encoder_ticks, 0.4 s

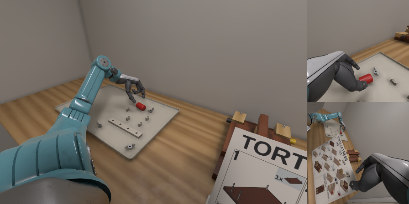R joints 135 47 -61 91 121 -102 3, 419 -200 384, 0 0 -100, 50 87 0, 17, tips 15 24 124, 15 69 125, 7 44 74. L joints 11 62 53 70 81 -93 -8, 407 644 61, 15 -48 -86, -95 -31 0, 27, tips 15 -18 124, 15 -76 126, 6 -43 74. Torso joints 193. Base. Head 60 31. Camera 164 78 409, 43 74 -52, 87 -50 0
3589,2585,1355,3080,3420,893,2087,17,15,24,124,15,69,125,7,44,74,2177,2752,2647,2848,2966,990,1960,27,15,-18,124,15,-76,126,6,-43,74,193,0,0,2048,2731,2403

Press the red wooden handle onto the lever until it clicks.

3589,2585,1355,3080,3420,893,2087,17,15,24,124,15,70,125,7,44,74,2166,2711,2640,2878,2956,1007,1951,28,15,-17,124,15,-76,126,6,-43,75,193,0,0,2048,2731,2403
